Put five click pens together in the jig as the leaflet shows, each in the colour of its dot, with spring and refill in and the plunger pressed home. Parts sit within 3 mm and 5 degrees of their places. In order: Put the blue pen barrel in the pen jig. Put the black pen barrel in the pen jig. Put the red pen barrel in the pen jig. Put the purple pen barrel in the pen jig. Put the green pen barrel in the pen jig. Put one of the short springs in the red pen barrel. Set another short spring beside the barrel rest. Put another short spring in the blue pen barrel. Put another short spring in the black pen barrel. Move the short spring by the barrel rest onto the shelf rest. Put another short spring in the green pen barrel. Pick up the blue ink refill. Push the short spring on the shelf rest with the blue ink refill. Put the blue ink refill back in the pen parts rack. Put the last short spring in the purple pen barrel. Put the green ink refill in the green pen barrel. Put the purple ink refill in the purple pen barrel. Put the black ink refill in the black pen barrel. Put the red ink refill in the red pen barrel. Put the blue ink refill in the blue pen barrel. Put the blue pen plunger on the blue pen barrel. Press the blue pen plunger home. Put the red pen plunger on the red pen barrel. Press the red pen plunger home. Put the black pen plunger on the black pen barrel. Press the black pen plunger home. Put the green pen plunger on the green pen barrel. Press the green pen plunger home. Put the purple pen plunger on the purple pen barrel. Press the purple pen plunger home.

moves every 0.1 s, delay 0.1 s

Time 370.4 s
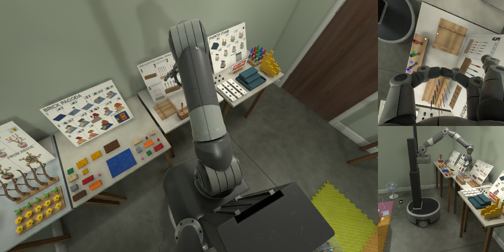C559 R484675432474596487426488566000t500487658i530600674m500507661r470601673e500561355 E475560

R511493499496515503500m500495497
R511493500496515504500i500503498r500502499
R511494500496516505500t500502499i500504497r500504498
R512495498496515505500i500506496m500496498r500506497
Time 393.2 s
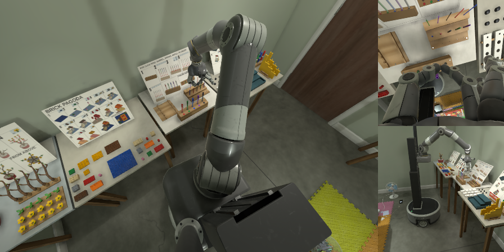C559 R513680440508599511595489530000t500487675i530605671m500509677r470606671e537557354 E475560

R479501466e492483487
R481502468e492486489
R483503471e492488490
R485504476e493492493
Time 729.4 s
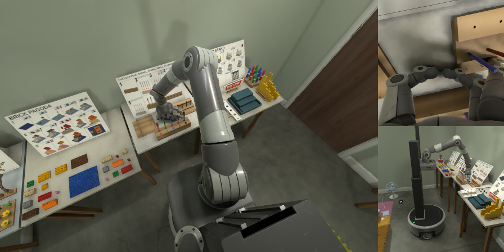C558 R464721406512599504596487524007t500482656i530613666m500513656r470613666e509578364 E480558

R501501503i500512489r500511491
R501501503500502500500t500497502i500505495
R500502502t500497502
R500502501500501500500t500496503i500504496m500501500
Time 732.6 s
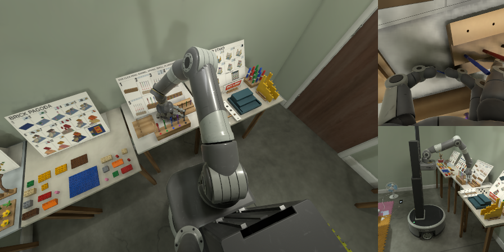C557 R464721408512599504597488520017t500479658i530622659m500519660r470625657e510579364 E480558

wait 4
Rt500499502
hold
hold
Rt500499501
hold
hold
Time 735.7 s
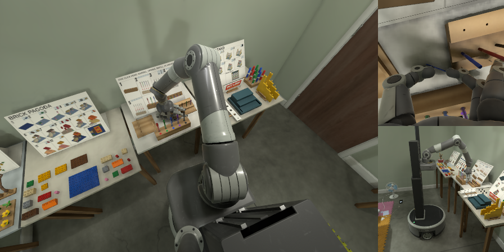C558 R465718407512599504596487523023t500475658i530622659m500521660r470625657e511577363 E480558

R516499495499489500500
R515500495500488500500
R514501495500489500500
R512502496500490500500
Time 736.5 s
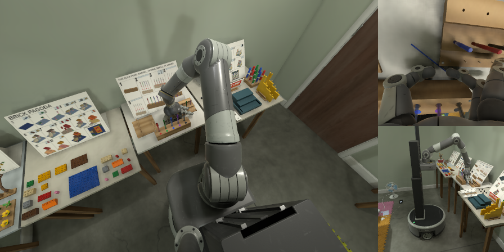C558 R476719403510599507585488551022t500476658i530622659m500521660r470625657e519572362 E480558

hold
R501500499500499500500
R500500500
R500500500
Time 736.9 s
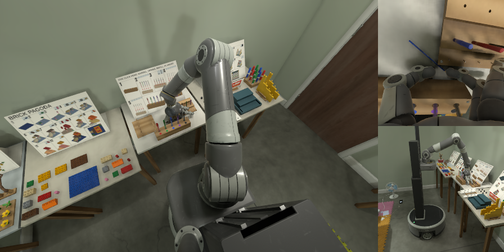C558 R477719403509599508583488554022t500476658i530622659m500521660r470625657e521572362 E480558

hold
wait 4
R500501500
R500504500e502506501
R500508500e503510501
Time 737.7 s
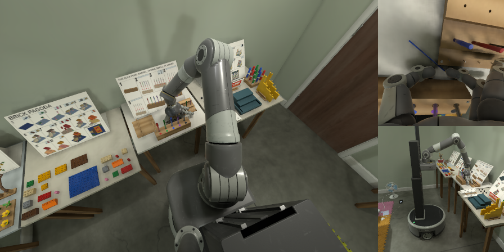C558 R477719403509599508583488554022t500476658i530622659m500521660r470625657e521572362 E480558

R500507500e501508500
hold
hold
hold
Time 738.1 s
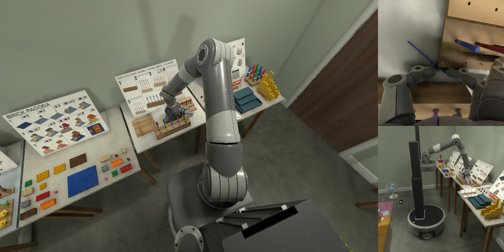C558 R477719403509599508583488554022t500476657i530622659m500521660r470625657e521572362 E480558

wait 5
R500502500i500502498m500499500
Rt500501500i500501499m500496499r500498502
R499502500t500503499i500498502m500493497r500494505
R498503499t500505498i500494504m500491496r500493506
R497502498t500505499i500492506m500493497r500493506
R497502497i500492506r500492506
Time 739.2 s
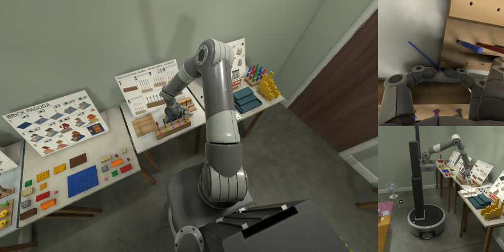C557 R476719403509599507583488554013t500479656i530619662m500515658r470620661e521572362 E480558

R495501497t500498502i500506495m500506503r500506494
R493500496499500500500t500496503r500508493
R492500495t500495503
R492501495t500496503i500505495m500504502
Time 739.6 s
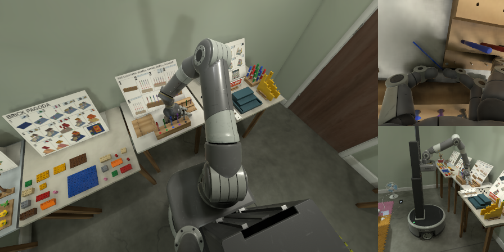C558 R474719402510599508583488554011t500481656i530621661m500516658r470621660e519572362 E480558

R493501496t500496503i500503498m500503502
R494501497
R495502498
R496503498
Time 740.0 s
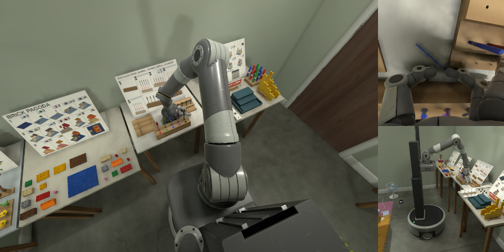C557 R472719400509599507583488554017t500479658i530625656m500520660r470624657e517572362 E480558

hold
Rm500500502
hold
hold
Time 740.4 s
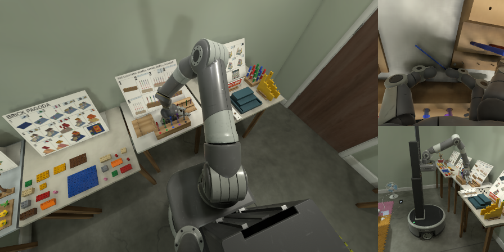C557 R471719400509599507583488554018t500479658i530625656m500520660r470624657e517572362 E480558

R499503499
hold
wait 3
R499501499t500495501m500504501
R499498498t500494501m500505501
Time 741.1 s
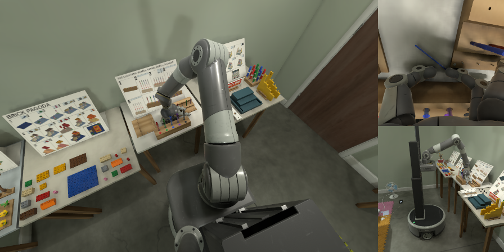C557 R471718400509599507583488554018t500478658i530625656m500519660r470624657e517572362 E480558

R500497499t500494500m500505501
R502496500500500501500t500498500m500502500
R504496501499500502500t500501499m500499499
R506497503498500502500t500502499
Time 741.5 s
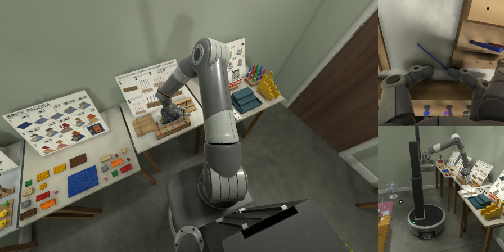C558 R471717400508599507583489554028t500473659i530625656m500524661r470624657e518571361 E480558

R507499504498500503500t500502499
R505500503498500503500
R503500502
hold
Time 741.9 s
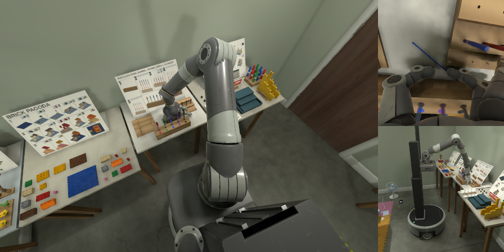C558 R473717401505600504584494554025t500475658i530625656m500523660r470624657e523571362 E480558

hold
hold
hold
hold
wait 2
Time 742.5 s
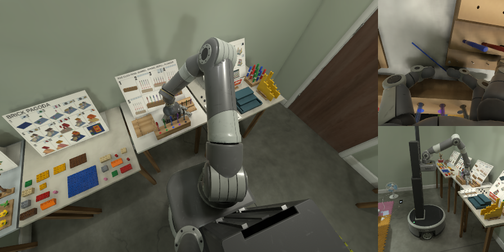C558 R473717401505600504584494554025t500475658i530625656m500523660r470624657e523571362 E480558

hold
R501501500
R503502501
hold
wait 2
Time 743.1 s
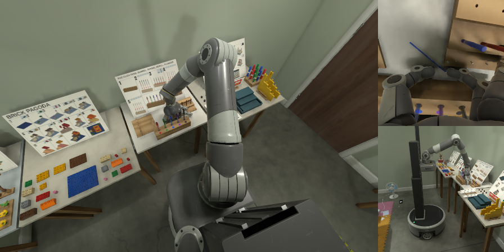C558 R474717401505600504584494554024t500475658i530625656m500523660r470624657e524572362 E480558

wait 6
R500502500
R500506500e503507501
R500507500e503508500
hold
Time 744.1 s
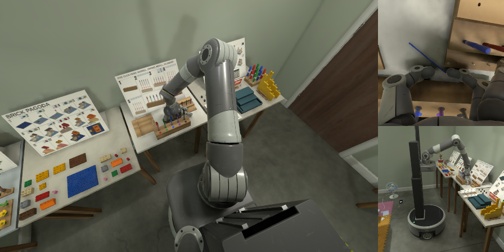C558 R474718401505600504584494554024t500475658i530625656m500523660r470624657e524572362 E480558

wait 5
Rt500500501
Ri500499501
hold
Rt500500501
R500502500
hold
hold
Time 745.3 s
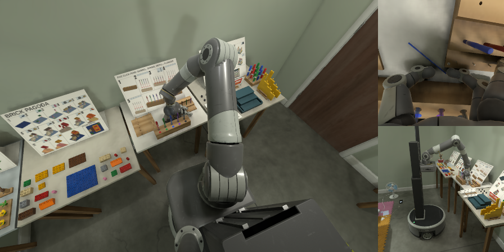C557 R474717401505600504584494554023t500476658i530625657m500523660r470624657e524572362 E480558

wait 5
Rt500499501
Rt500504501m500495500
R501503500t500504500
Rt500504500m500495500
Rt500504500m500495500
Rm500495500
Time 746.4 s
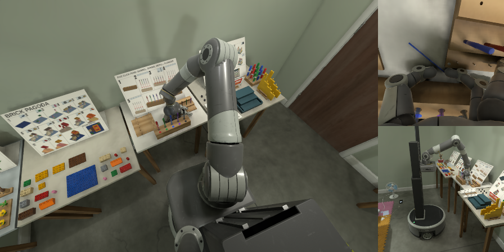C557 R474717401505600504584494554015t500479657i530625656m500518660r470624657e524572362 E480558

hold
Rt500503501
Rt500503501
Rt500499500m500498499
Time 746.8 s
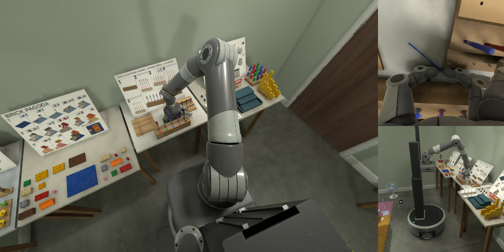C557 R474717401505600504584494554008t500482658i530625656m500514660r470624657e524572362 E480558

R501503500t500501499i500496504m500495498r500496503
Rt500503498i500493506m500492496r500493506
R501503500r500493506
Rt500502502i500501499m500504502r500504497
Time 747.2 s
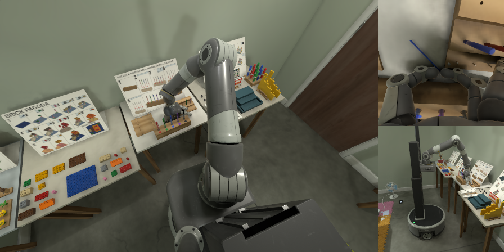C557 R474717401505600505584493554001t500483656i530624657m500508658r470620661e524572362 E480558

Ri500501499
hold
R501503500
Rt500498503
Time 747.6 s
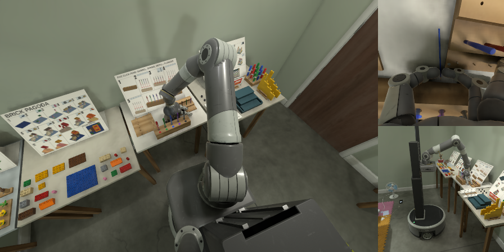C557 R474717401505600505584493554003t500486657i530625656m500512660r470624657e523572362 E480558

Rm500502501
Ri500499501
Rm500502501
Rt500497503
hold
Ri500498501
Rt500496503
Rt500503501i500499501m500496500
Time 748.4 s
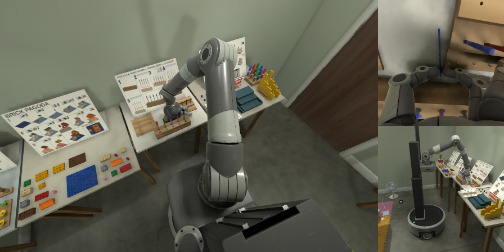C557 R474717401505600504584494554004t500486657i530625656m500513660r470625657e524572362 E480558

Rt500504501m500495500
Rm500495500
Rt500504500i500499501m500496500
Rt500499500m500499499
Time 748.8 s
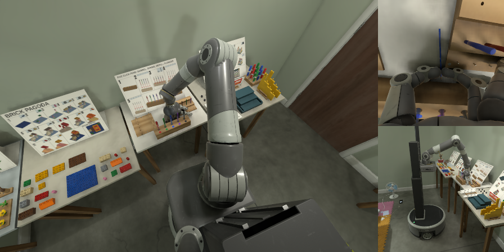C557 R474717401505600504584494554000t500488657i530625656m500510660r470625657e524572362 E480558

Rt500501499i500496503m500495498r500498502
Rt500503498i500493506m500492496r500494505
Rt500504498m500492496r500491508
Ri500493506r500492507
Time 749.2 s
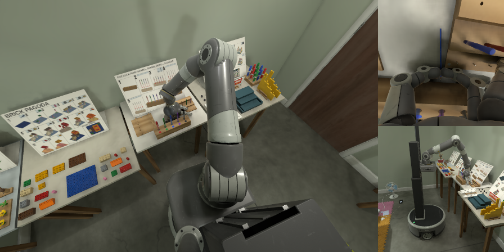C557 R474717401505600505584493554000t500488657i530624657m500508659r470623659e524572362 E480558

Ri500493506r500492506
Ri500493506r500492506
Ri500492506r500493505
hold
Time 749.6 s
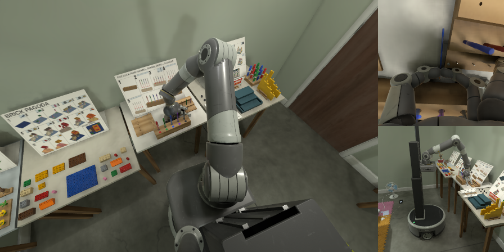C557 R474717402506600505584492554000t500488657i530622659m500507659r470614666e523572362 E480558

Rt500506497i500492506m500491495
Rm500490494
Rt500507496i500492506
Rt500505498m500492496
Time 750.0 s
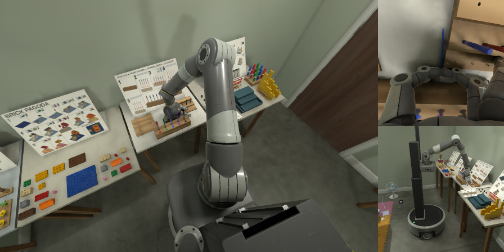C557 R474717402507600506584491554000t500489657i530620660m500507659r470612668e522571362 E480558

Rt500503499m500496498r500499500
R499503498t500502499i500492506r500502498
R499502498r500504497
R499501498i500493505r500506496
R499499499
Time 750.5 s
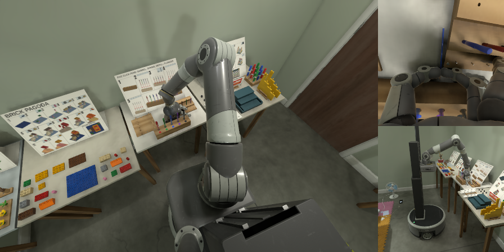C557 R474717402507600506584491554000t500489657i530619662m500508660r470611668e522571362 E480558

R500496499
R501494499
R501492500i500496503r500502499
R501491500i500497503r500500499
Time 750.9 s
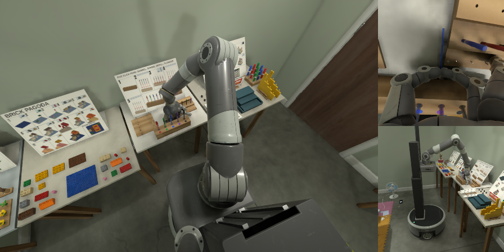C558 R474715401505600505584493554000t500489657i530613665m500508660r470616664e524570361 E480558

R501491500i500495503r500498501
R501492500i500494504r500498502
Ri500494503r500501500
Ri500496503r500502499
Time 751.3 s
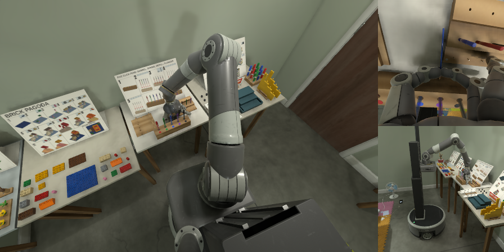C558 R475711401505600504584494554000t500489657i530608669m500508660r470612668e525568360 E480558

hold
hold
Ri500498501
Rr500499501
R499500500
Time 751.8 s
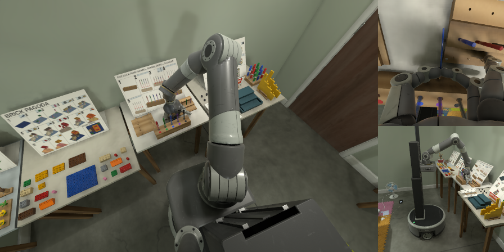C558 R475711401505600504584494554000t500489657i530605672m500508660r470613667e525568360 E480558

hold
R500500500
R500499500
R500495500e503497500
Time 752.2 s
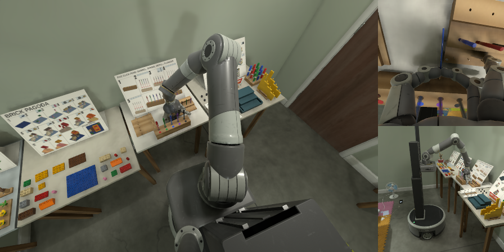C558 R474711401505600504584494554000t500489657i530603672m500508660r470611668e525568360 E480558

R500488500e503489500
R500481500e501481500
R500475500e501476499
R500473500e501475498
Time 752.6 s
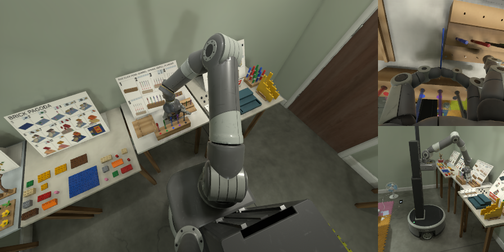C558 R474710401505600504584494554000t500489657i530603672m500508660r470611668e526569360 E480558

R500476500e500477499
R500479500e500479500
R500481500e500480500
R500480500e500480500
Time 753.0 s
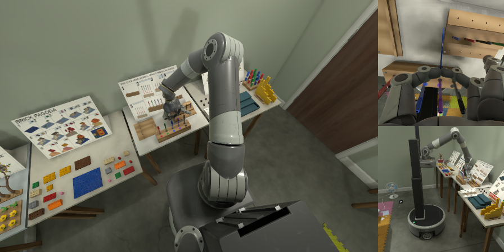C558 R474709401505600504584494554000t500489657i530603672m500508660r470611668e526568359 E480558

R500480500e500480500
R500483500e500482501
R500491500e499488503
hold
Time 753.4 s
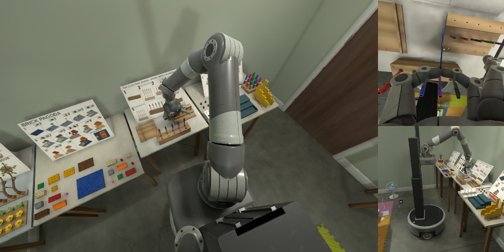C557 R474710402505600504584494554000t500489657i530603672m500508660r470611668e526568359 E480558

hold
hold
hold
hold
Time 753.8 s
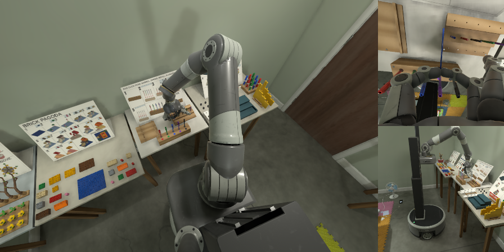C558 R474711401505600504584494554000t500489657i530603672m500508660r470611668e526568360 E480558

R500497500
R500491500e500492499
R500484500e500484499
R500477500e501478499
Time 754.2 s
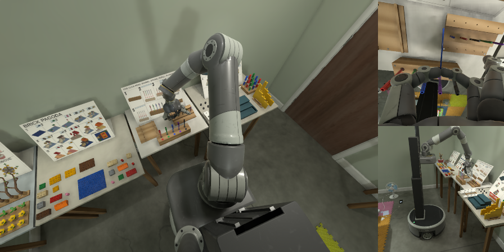C558 R474710401505600504584494554000t500489657i530603672m500508660r470611668e526568360 E480558

R500475500e501476498
R500478500e501479499
R500481499e500481500
R500481500e500481500
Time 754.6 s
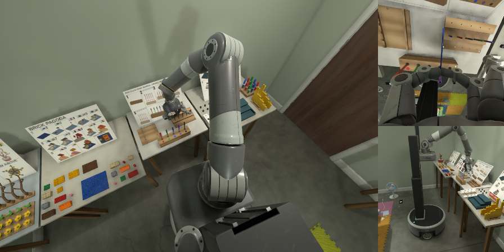C558 R474709401505600504584494554000t500489657i530603672m500508660r470611668e526567359 E480558

R500481500e500481500
R501485500e500483502
R501492500e499489503
hold
